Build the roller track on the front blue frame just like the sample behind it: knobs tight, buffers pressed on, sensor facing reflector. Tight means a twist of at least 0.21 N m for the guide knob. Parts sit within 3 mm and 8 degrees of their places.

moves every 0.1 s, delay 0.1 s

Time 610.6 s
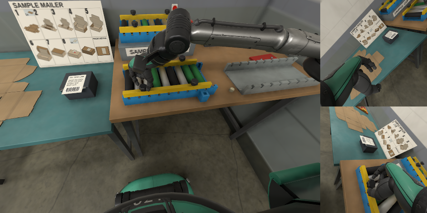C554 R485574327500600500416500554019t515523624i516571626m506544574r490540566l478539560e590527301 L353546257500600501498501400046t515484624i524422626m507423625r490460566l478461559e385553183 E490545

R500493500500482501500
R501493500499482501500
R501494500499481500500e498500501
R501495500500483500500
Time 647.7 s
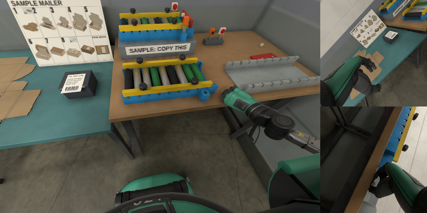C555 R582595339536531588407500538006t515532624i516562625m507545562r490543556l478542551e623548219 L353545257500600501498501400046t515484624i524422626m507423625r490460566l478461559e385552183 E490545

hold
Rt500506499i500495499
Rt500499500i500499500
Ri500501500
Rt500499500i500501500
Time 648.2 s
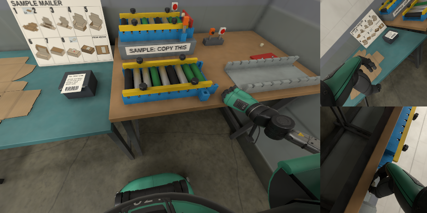C555 R582595339536531588407500538008t515530625i515563626m507545562r490543556l478542551e623548219 L353545257500600501498501400046t515484624i524422626m507423625r490460566l478461559e385552183 E490545

Rt500499500i500502500
Rt500497500i500503500
Rt500491500i500508500m500499504r500498504l501498502
Rt500492500m500499506l500499503
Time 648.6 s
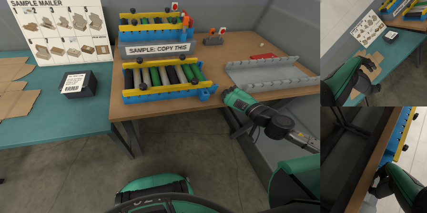C555 R582595339536531588407500538012t515528625i515566625m507545563r490543556l478542551e623548219 L353545257500600501498501400046t515484624i524422626m507423625r490460566l478461559e385552183 E490545

Rm499500507r500498507l501498506
Rm499500506l500499504
Rm500500506
Rm500500502r500500502l500500502
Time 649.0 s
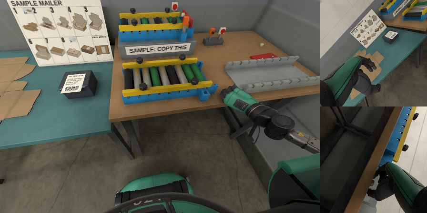C555 R582595340536531588407500538022t515521625i515572626m506544571r490541563l478540557e623548219 L353545257500600501498501400046t515484624i524422626m507423625r490460566l478461559e385552183 E490545

Rm500500502r500500502
Rr500500502
Rr500500502l500500501
Rm500500501
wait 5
R500493500
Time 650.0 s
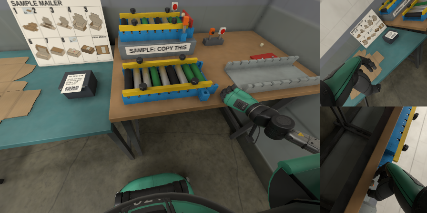C555 R582595340536531588407500538022t515521625i515572626m506543574r490541566l478540559e623548219 L353545257500600501498501400046t515484624i524422626m507423625r490460566l478461559e385552183 E490545

R500487500
R500487500498502502500
R500489500495503504500
R500489501491505506500
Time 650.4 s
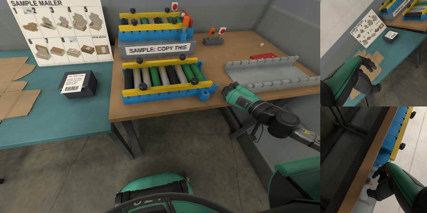C555 R582591339537533587408500539022t515521625i515572626m506543574r490541566l478540559e624543219 L353545257500600501498501400046t515484624i524422626m507423625r490460566l478461559e385552183 E490545

R499489502488507507500
R499490502487508508500
R499491502486509508500
R499492502486509508500
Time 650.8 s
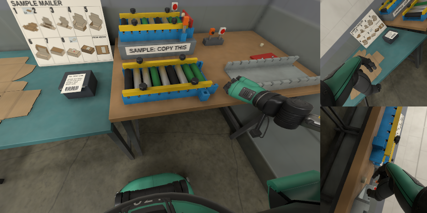C555 R582588340540550577412497547022t515521625i515572626m506543574r490541566l478540559e626530226 L353545257500600501498501400046t515484624i524422626m507423625r490460566l478461559e385552183 E490545

R499494502487508508500
R500494502487508508500
R500495502486508509500
R500496502487508509500
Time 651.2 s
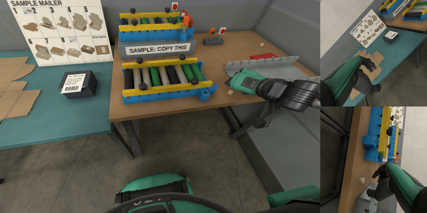C555 R582586340541569559419498559022t515521625i515572626m506543574r490541566l478540559e627524232 L353545257500600501498501400046t515484624i524422626m507423625r490460566l478461559e385552183 E490545

R501496502488508510500
R501497502489508511500
R501497502489508512500
R501498502490508512500
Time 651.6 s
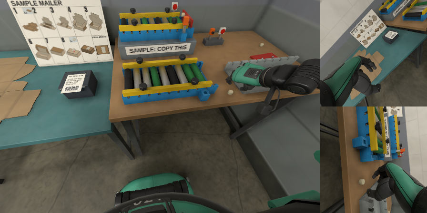C555 R582585340536584541427498568022t515521625i515572626m506543574r490541566l478540559e627523236 L353545257500600501498501400046t515484624i524422626m507423625r490460566l478461559e385552183 E490545

R501498502490508512500
R502498502490508512500
R502499502490508513500
R502499502490508513500
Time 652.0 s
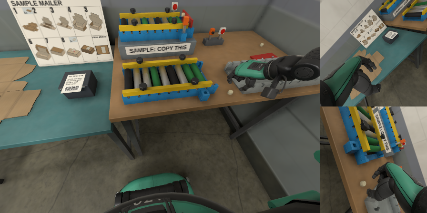C555 R582585340523595523436497577022t515521625i515572626m506543574r490541566l478540559e627524239 L353545257500600501498501400046t515484624i524422626m507423625r490460566l478461559e385552183 E490545

R502499502490508512500
R502500502491507510500
R501500501492506509500
R501500501494505507500
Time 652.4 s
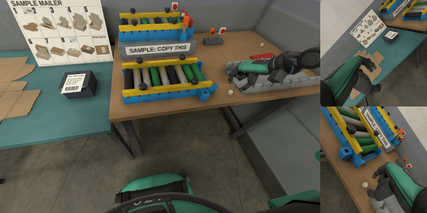C555 R582585340507600507446498584022t515521625i515572626m506543574r490541566l478540559e627525242 L353545257500600501498501400046t515484624i524422626m507423625r490460566l478461559e385552183 E490545

R501500501496503505500
hold
hold
hold
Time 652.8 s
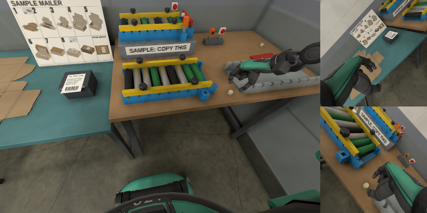C555 R582585340500600500450500587022t515521625i515572626m506543574r490541566l478540559e627525243 L353545257500600501498501400046t515484624i524422626m507423625r490460566l478461559e385552183 E490545

Rt500499500i500502500m500500501
Rt500492501i501510501m500501509
Rt500481501i503520501m498514534
Rt500475500i505524500m499537547
Rt500476497i506520498m500557538
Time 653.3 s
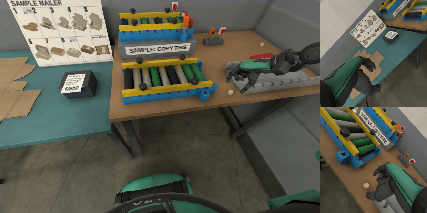C555 R582585340500600500450500586045t515508626i517588627m505549598r490541566l478540559e627525243 L353545257500600501498501400046t515484624i524422626m507423625r490460566l478461559e385552183 E490545

Rt500484497i505512498m502543517
Ri503507498m502525501
Rm501512499
hold
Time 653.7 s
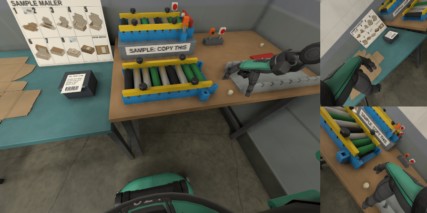C555 R582585340500600500450500586096t515488623i523604625m506601625r490541566l478540559e627525243 L353545257500600501498501400046t515484624i524422626m507423625r490460566l478461559e385552183 E490545

Rt500503501i501493501m500494500
R500500500t500509501i500487501m500488500
R500502499500501501500t500511501i500485501m500488500
R500503499t500511500i500488500m500488500
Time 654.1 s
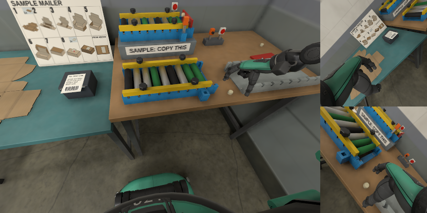C555 R582585340500600500450500587087t515494624i524595625m506596625r490541566l478540559e627525243 L353545257500600501498501400046t515484624i524422626m507423625r490460566l478461559e385552183 E490545

R500504500501500500500t500512500i500488500m500488500
R500505500501500500500t500513500i500488500m500488500e500503498
R500505499501500501500t500514500i500488500m500488500e500503497
R500504500501500501500t500512500i500489500m500488500
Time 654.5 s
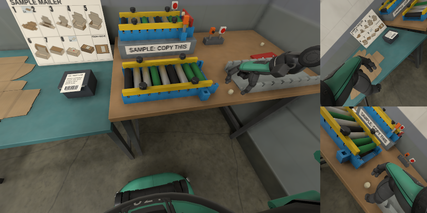C555 R582586339499600501451499587056t515509624i523579625m506581625r490541566l478540559e627524242 L353544256500600501498501400046t515484624i524422626m507423625r490460566l478461559e385552183 E490545

R501502500502500501500t500511500i500495500m500495500
R500505499t500508500i500496500m500495500
R500504499t501501500m500498500r500500499
R499503499t501506499i500494499m500494499r500500498l501500499
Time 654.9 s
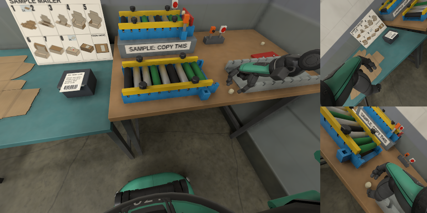C555 R582587340498600503450496587035t515521624i524571625m506572625r490541566l478540559e627525241 L353543256500600501498501400046t515484624i524422626m507423625r490460566l478461559e384552183 E490545

R500502500t500499500i500499500m500499500r500499500l501500501
R500501500501501500500t500506499i500498499m500498499r500499500l501500500
Rt500500501i500503500m500501500r500500501l500500501
R500499500500500500500
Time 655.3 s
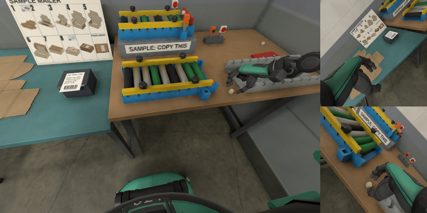C555 R582588339498600504451496587029t515524624i523568625m506569625r490540566l479539559e627525241 L353544256500600501498501400046t515484624i524422626m507423625r490460566l478461559e384552183 E490545

Ri500502501m500501501
hold
R500500500
R500502499
R500504499
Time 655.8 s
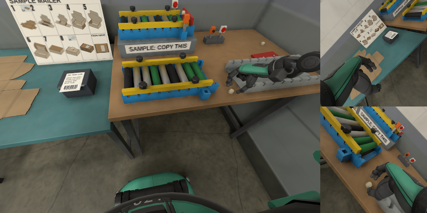C555 R582588339498600503451496587032t515523625i524570626m506570625r490540566l479539560e627525241 L353544256500600501498501400046t515484624i524422626m507423625r490460566l478461559e384552183 E490545

R500504500
R500504500
R500504500
R501504500
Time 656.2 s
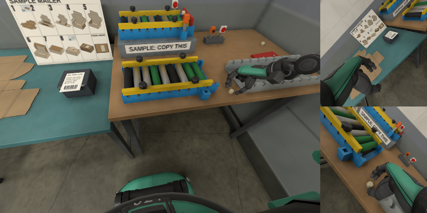C555 R582590339498600503451496587032t515523625i524570626m506570625r490540566l479539560e627525241 L353544256500600501498501400046t515484624i524422626m507423625r490460566l478461559e384552183 E490545

R501504500
R500504500
R500504500
R500504500
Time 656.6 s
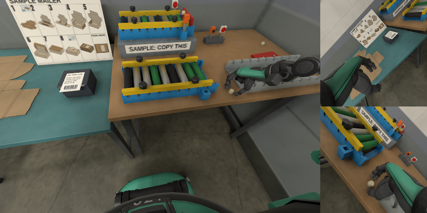C555 R582592339498600504451496587032t515523625i524570626m506570625r490540566l479539560e627525242 L353544256500600501498501400046t515484624i524422626m507423625r490460566l478461559e384552183 E490545

R500504499
R501504499
R500500500
Rt500499500
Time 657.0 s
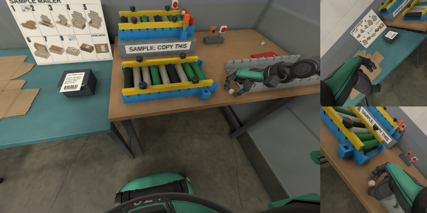C555 R582593339498600504451496587031t515524625i524570626m506570625r490540566l479539560e627525242 L353544256500600501498501400046t515484624i524422626m507423625r490460566l478461559e384552183 E490545

hold
hold
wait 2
Rt500506500i500494500m500495500
hold
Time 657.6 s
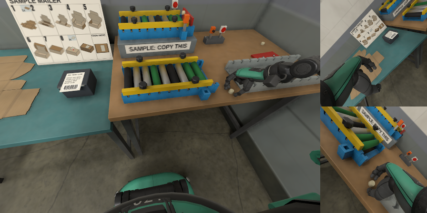C555 R582593339498600503451496587032t515523625i524570626m506570625r490540566l479539560e627525242 L353544256500600501498501400046t515484624i524422626m507423625r490460566l478461559e384552183 E490545

Rt500506500i500494500m500495500
Rt500505500i500494500m500495500
Rt500505500i500494500m500495500
Rt500505500i500494500m500494500
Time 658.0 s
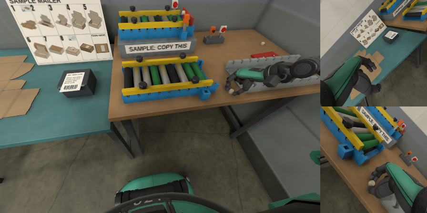C555 R582593339498600503451496587019t515530625i524563626m506564626r490540566l479539560e627525242 L353544256500600501498501400046t515484624i524422626m507423625r490460566l478461559e384552183 E490545

Rt500501500i500493500m500499500
Rt500506498i500497499m500497498
Rt501512496i499496497m500495497r500500497l500500498
Rt501515495i498496497m499494497
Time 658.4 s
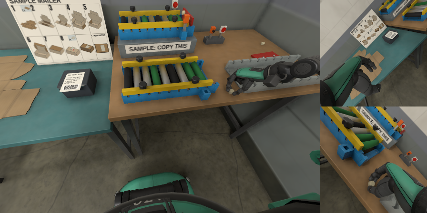C555 R582593339498600503451496587015t515530625i524558626m506562626r490540566l479539560e627525242 L353544256500600501498501400046t515484624i524422626m507423625r490460566l478461559e384552183 E490545

Rt501512497i499496498m499495498r500500497l501500497
Rt501510497r500500497
Rr500500497l501500498
Rt501511497i499495499r500500497l500500498
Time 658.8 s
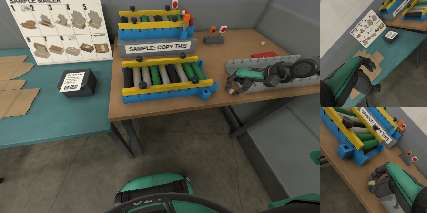C555 R582593339498600503451496587013t515532624i524559625m506562625r490540562l479540557e627525242 L353544256500600501498501400046t515484624i524422626m507423625r490460566l478461559e384552183 E490545

Rm500494498r500500497l500500498
Ri499494498l500500498
Rt501512497r500501497l500501498
Rl500501498
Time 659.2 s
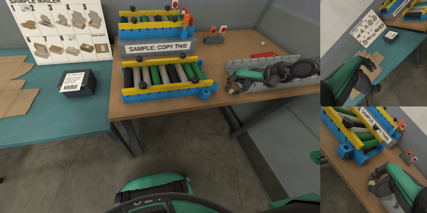C555 R582593339498600503451496587013t516532624i524559626m506562625r490540559l479540554e627525242 L353544256500600501498501400046t515484624i524422626m507423625r490460566l478461559e384552183 E490545

hold
hold
Rr499501499l500501499
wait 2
R500498500r500502499
R500497500
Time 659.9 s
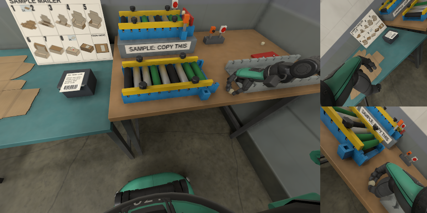C555 R582593339498600503451496587013t515532625i524558625m506562626r490542556l478542551e627525242 L353544256500600501498501400046t515484624i524422626m507423625r490460566l478461559e384552183 E490545

R500496500
R500494500
R500493500
R500493499
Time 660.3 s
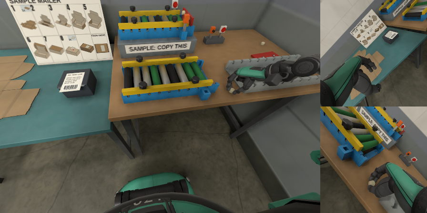C555 R582591339498600503451496587013t515532625i524558625m506562626r490543556l478542551e627525242 L353544256500600501498501400046t515484624i524422626m507423625r490460566l478461559e384552183 E490545

R500494499
R500495500
R500496500
hold
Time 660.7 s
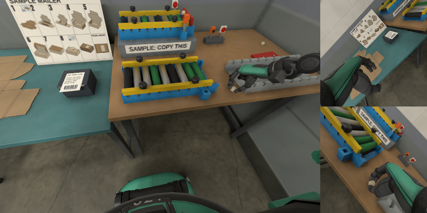C555 R582589339498600504451496587013t515532625i524558625m506562626r490543556l478542551e627524241 L353544256500600501498501400046t515484624i524422626m507423625r490460566l478461559e384552183 E490545

R500499500
hold
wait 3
R500495500500503500500e500494499 Le502496496
R500490500500506500500
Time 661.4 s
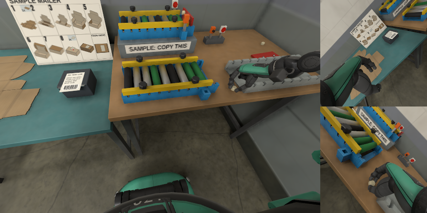C555 R582588339498600503451496587013t515532625i524558625m506562626r490543556l478542551e627524241 L353544256500600501498501400046t515484624i524422626m507423625r490460566l478461559e384552183 E490545

R500485499500509500500
R500485499500512500500
R501485501501514500500
R502488502500515500500t500513496i498494498m500493497
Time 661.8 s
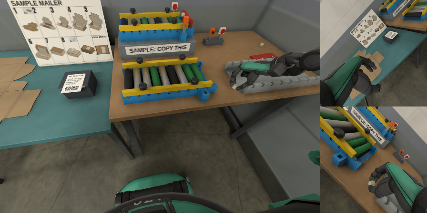C555 R582584340498600504463496593013t515532625i524558625m506562626r490543556l478542551e627523240 L353545257500600501498501400046t515484624i524422626m507423625r490460566l478461559e385552182 E490545

R503490502500515500500
R504491503500515500500
R505492504500516500500
R506493506500516500500
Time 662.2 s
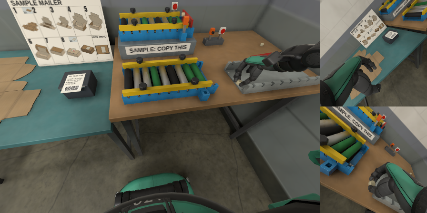C555 R583579340499600504485495599013t515532625i524559625m506562625r490543556l478542551e627522239 L353545257500600501498501400046t515484624i524422626m507423625r490460566l478461559e385552182 E490545

R508494507500515500500t501514496i499493498
R509494508500515500500m500492497
R509495508500515499500
R509497507500515499500t502514495
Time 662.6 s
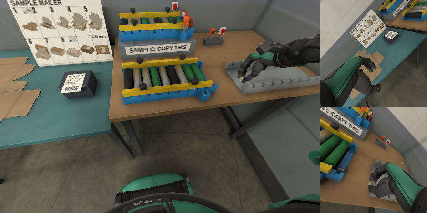C555 R587576343499600505508495600012t515532625i524558625m506562625r490543556l478542551e627523242 L353545257500600501498501400046t515484624i524422626m507423625r490460566l478461559e385552182 E490545

R508497506500515500500
R507497506500515500500
R507497506500515500500
R508497506500516500500
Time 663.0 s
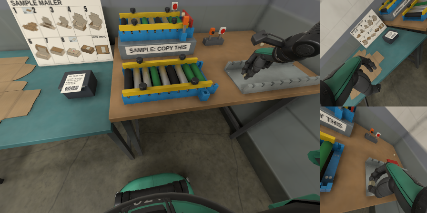C555 R590575346501600505531495595012t515533624i524558625m506561625r490543556l478542551e626526247 L353545257500600501498501400046t515484624i524422626m507423625r490460566l478461559e385552182 E490545

R508496506500516499500
R507497506499515499500
R506497506500513500500
R505498505500511500500
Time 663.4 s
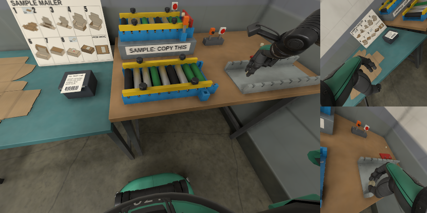C555 R594574349502600504553496585012t515533624i524558625m506561625r490543556l478542551e626529253 L353545257500600501498501400046t515484624i524422626m507423625r490460566l478461559e385552182 E490545

R504499503500509500500
R502499502500506500500
R502499501500503499500
hold
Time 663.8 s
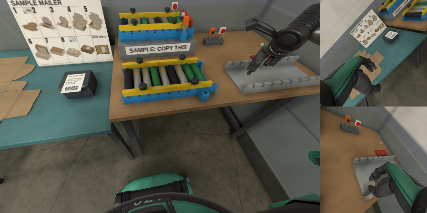C555 R595573351502600504564496577012t515533624i524558625m506561625r490543556l478542551e625531257 L353545257500600501498501400046t515484624i524422626m507423625r490460566l478461559e385552182 E490545

hold
E498500
E482498
E455494
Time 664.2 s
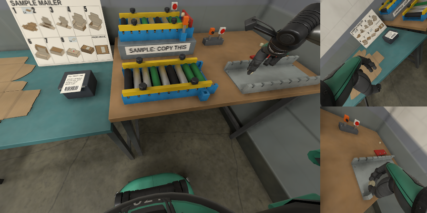C555 R595573351503600504564495577012t515533624i524558625m506561625r490543556l478542551e624531258 L352545256500600501498501400046t515484624i524422626m507423625r490460566l478461559e385552182 E490545

E429490
E420489
E433491
hold
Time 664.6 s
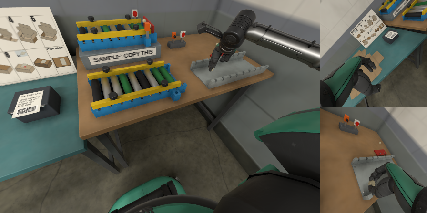C551 R559574372502600504540495591012t515533624i524558625m506561625r490543556l478542551e612532291 L351546214500600501526501403046t515484624i524422626m507423625r490460566l478461559e403553152 E474543

hold
hold
hold
hold
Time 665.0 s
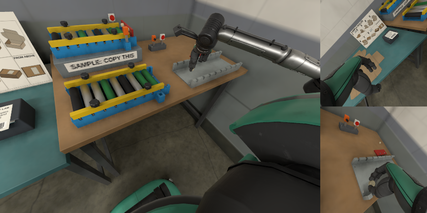C550 R544574377501600505531495595012t515533624i524558625m506561625r490543556l478542551e606532301 L354546200500600501535501406046t515484624i524422626m507423625r490460566l478461559e411553143 E468542

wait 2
B501498500
B506492500
B512484500
B518475500
B524466500
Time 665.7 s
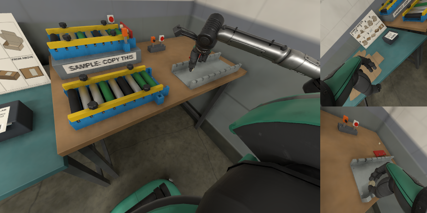C550 R545574378502600505531495595012t515533624i524558625m506561625r490543556l478542551e606532303 L354547200500600501535501406046t515484624i524422626m507423625r490460566l478461559e412554144 E468542

B530459500
B533454500
B536450500
B538447500
